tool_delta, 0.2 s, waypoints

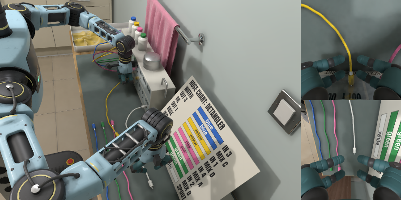R 65 679 385, 0 100 0, 94 0 34, 24, tips 19 -20 109, 19 20 109, -19 20 109, -19 -20 109. L -53 770 913, 0 100 0, -32 0 95, 22, tips 19 19 109, 19 -19 109, -19 -20 109, -19 19 109. Base. Camera 1590, 7 69 72, 99 -10 0

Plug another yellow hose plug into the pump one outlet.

R500500500501500501501t500500500i500501499m500500500r500499499 L493501503500491501499t500500500i500499500m500500500r500501500 B500500500
